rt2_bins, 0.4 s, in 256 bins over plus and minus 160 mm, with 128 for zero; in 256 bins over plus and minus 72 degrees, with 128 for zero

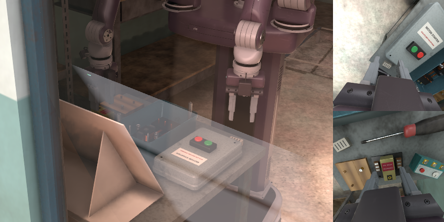R 439 -268 62, 0 1 -100, 98 -20 0, 54. L 459 183 145, 0 0 -100, 32 -95 0, 43. Base. Camera 1707 577 827, -79 -39 -46, -45 89 2

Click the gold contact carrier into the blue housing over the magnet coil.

0 128 127 125 128 128 127 109 128 128 128 128 128 128 138 128 128 128
